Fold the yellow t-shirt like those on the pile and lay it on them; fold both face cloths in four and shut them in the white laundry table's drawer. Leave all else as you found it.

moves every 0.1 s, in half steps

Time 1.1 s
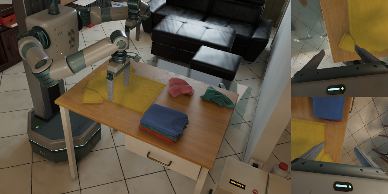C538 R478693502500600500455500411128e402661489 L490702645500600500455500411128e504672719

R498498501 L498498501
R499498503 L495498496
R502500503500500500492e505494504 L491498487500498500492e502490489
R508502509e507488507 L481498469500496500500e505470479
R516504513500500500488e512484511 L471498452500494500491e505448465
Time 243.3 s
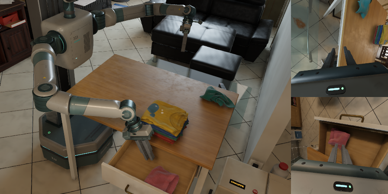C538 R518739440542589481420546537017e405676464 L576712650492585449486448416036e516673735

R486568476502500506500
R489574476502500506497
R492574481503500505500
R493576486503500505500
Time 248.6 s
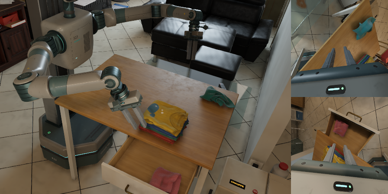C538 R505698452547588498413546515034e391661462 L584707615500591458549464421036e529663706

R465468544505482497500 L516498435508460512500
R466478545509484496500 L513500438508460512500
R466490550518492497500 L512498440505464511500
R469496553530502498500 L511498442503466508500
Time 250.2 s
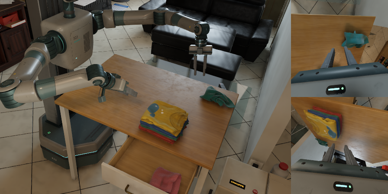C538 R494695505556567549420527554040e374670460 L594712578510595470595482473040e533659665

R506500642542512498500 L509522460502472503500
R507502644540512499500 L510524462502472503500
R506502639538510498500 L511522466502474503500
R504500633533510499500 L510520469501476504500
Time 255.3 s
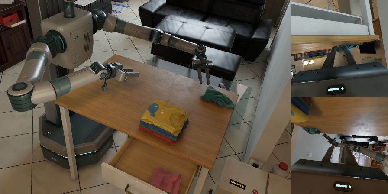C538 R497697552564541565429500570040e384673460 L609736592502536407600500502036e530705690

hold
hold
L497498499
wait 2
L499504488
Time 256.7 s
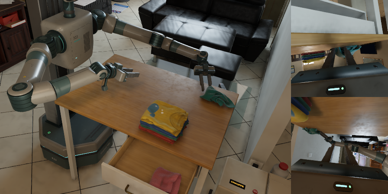C538 R497697552564541565429500570040e384673460 L610739577502536407600500502024e531705675

L494498485500500500476
L493498497
L494496502500500500494
L492498503500500500494
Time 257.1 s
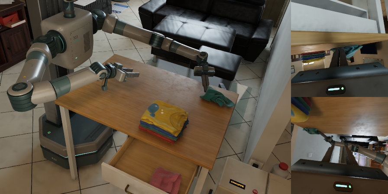C538 R496697552564541565429500570040e384673460 L610739576502536407600500502004e531705674

hold
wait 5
L497496502
hold
hold
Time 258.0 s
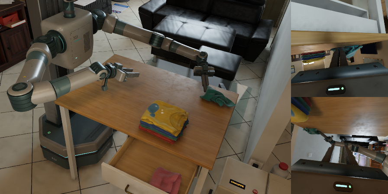C538 R496697552564541565429500570040e384673460 L609739576502536407600500502004e531706675

L497498502
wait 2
L497492502502500499500
L495488503504500499500
L495476503509502499500
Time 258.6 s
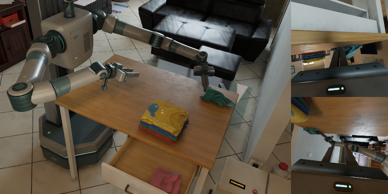C538 R497697552564541565429500570040e384673460 L609738577502537407600500502004e531705676

L492466503514504500500
L489452505520504501500
L486440507526506499500
L481426508530506498500
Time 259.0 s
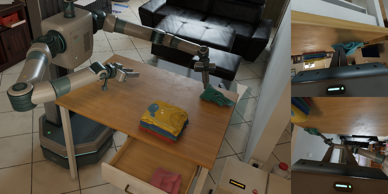C538 R497697552564541565429500570040e384673460 L608733577500546411600500500004e533699678

L478416510533508499500
L471408510536508499500
L467402513536510499500
L463396516532510497500
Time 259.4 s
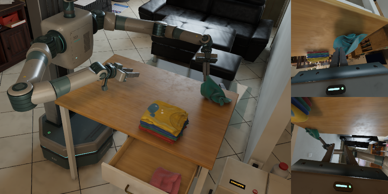C538 R497697552564541565429500570040e384673460 L604719578496561421600500495004e535684678

L458392517527512496500e504400488
L455386519522514497500e498408489
L450382520520514498500
L446380520520514498500
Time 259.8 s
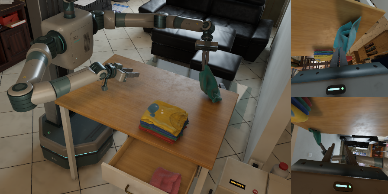C538 R496697552564541565429500570040e384674460 L598702581493571430599499489004e535669678

R498498501 L438382519522514497500
L434386521522514497500
L431388523522514497500
L428394526520514498500
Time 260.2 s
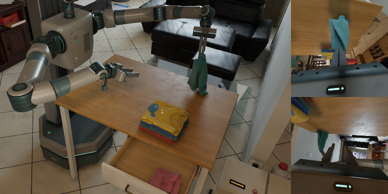C538 R496697552564541565429500570040e384674460 L589683584489579440598499482004e533656677

L426400527520514498500
L422410527518516497500
L418418525515516497500
L414426527511516498500
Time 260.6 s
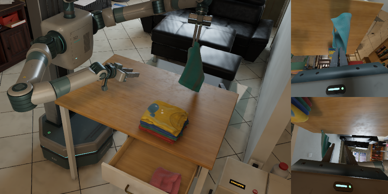C538 R496697552564540565429500570040e384674460 L577669588487585449596500474004e531645678

L410430528509516499500
L403436533509516499500e482460534
L396442536509516499500
L391446539508514497500
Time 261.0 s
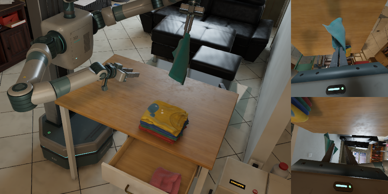C538 R497697552564541565429500570040e384674460 L562658592484588455594500466004e528639684

L391452539508514497500
L396458536506514498500
L405464532507512500500
L416472526506512501500
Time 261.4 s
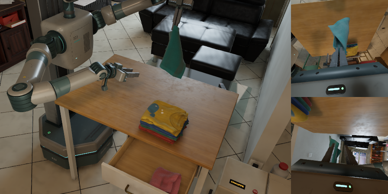C538 R496697552564541565429500570040e384674460 L546652598483590459591499459004e525635691

L429478520504510499500
L445486516
L462492512503504501500
L477494509
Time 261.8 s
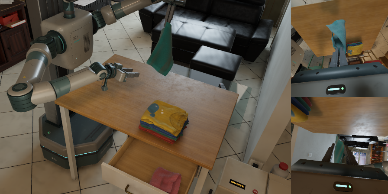C538 R496697552564541565429500570040e384674460 L536649600482591462590500456004e524633694

hold
hold
hold
hold
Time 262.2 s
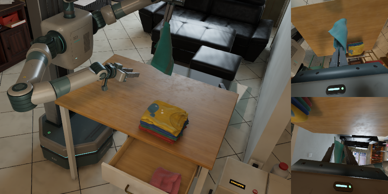C538 R496697552564541565429500570040e384674460 L535649601481591463589500455004e524633694

L498498501
hold
hold
hold
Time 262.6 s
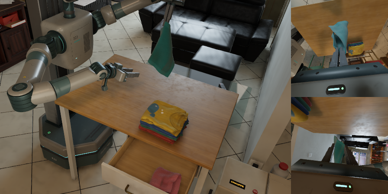C538 R496697552564541565429500570040e384674460 L535649601481591463589501455004e524633694

hold
hold
hold
hold
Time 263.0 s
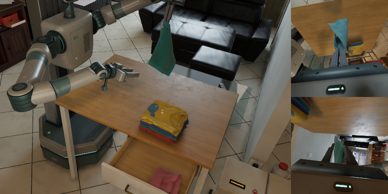C538 R496697552564541565429500570040e384674460 L535649601481591463589501455004e524633694

hold
hold
hold
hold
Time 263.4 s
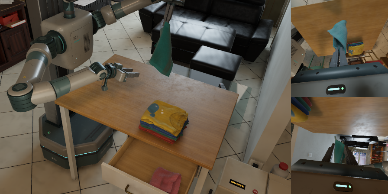C538 R496697552564541565429500570040e384674460 L535649601481591463589501455004e524633694

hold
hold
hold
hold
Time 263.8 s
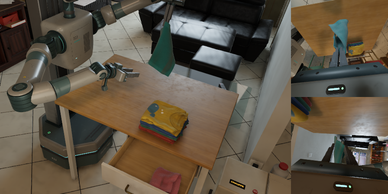C538 R496697552564541565429500570040e384674460 L535649601481591463589501455004e524633694

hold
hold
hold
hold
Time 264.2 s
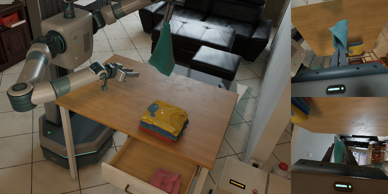C538 R496697552564541565429500570040e384674460 L535649601481591463589501455004e524633694

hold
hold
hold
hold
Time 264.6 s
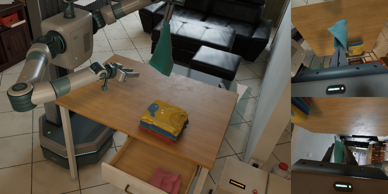C538 R496697552564541565429500570040e384674460 L535649601481591463589501455004e524633694

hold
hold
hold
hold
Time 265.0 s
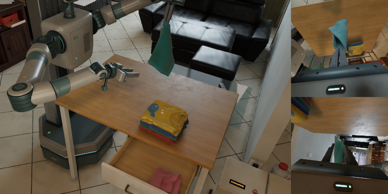C538 R496697552564541565429500570040e384674460 L535649601481591463589501455004e524633694

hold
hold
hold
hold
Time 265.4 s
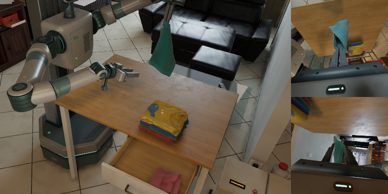C538 R496697552564541565429500570040e384674460 L535649601481591463589501455004e524633694

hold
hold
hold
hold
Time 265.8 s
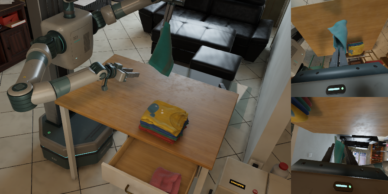C538 R496697552564541565429500570040e384674460 L535649601481591463589501455004e524633694

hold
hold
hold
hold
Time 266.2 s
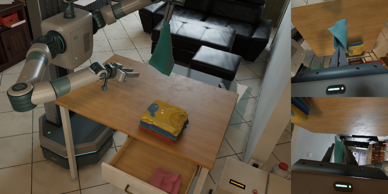C538 R496697552564541565429500570040e384674460 L535649601481591463589501455004e524633694

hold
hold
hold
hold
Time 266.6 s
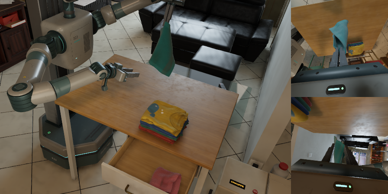C538 R496697552564541565429500570040e384674460 L535649601481591463589501455004e524633694

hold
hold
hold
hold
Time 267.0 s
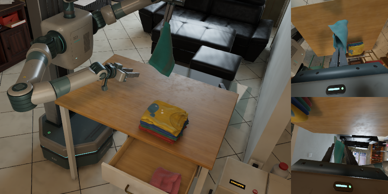C538 R496697552564541565429500570040e384674460 L535649601481591463589501455004e524633694

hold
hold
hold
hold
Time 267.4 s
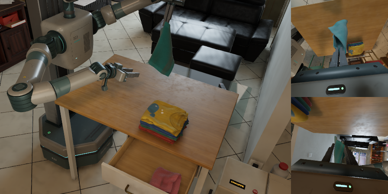C538 R496697552564541565429500570040e384674460 L535649601481591463589501455004e524633694

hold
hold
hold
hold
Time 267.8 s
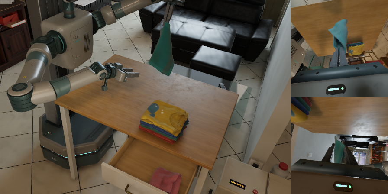C538 R496697552564541565429500570040e384674460 L535649601481591463589501455004e524633694

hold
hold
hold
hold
